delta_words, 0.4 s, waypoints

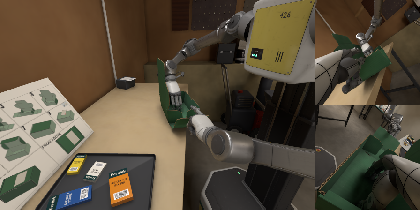R 92 395 803, 0 100 -1, 16 -1 -99, 61, tips 12 12 134, 25 90 136, 6 90 136, -12 90 131. L 137 367 501, -13 82 56, 19 58 -79, 0, tips 30 -105 101, 29 -155 105, 6 -37 82, -11 -34 77. Camera 1263, -2 43 90, 100 4 0

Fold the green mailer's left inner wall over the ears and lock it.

R down 9 away 1 tipaway 0 close 1t501504500i500500500m500504502r500500500 L left 10 up 9 away 24 tipaway 3 cw 2 tipleft 1t500500500i500500500m500500500r500500501
